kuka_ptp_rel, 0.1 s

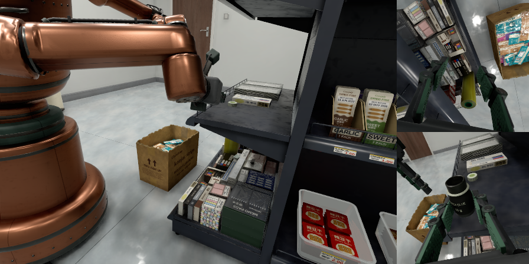R joints 67 15 -42 63 109 -55 109, 695 216 650, -10 94 -32, 99 11 0, 37. L joints 27 77 -35 133 53 -87 110, 510 401 596, 13 16 -98, -78 62 0, 60. Torso joints 180. Camera 906 -386 802, -36 85 -40, 91 41 5

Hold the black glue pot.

R: PTP_REL {A1 -2.22, A2 2.74, A3 -1.62, A4 7.12, A5 -2.41, A6 3.20, A7 4.62}
R: GRIP(0.1)
L: PTP_REL {A1 0.87, A2 -0.88, A3 0.87, A4 0.18, A5 2.03, A6 -1.69, A7 3.51}
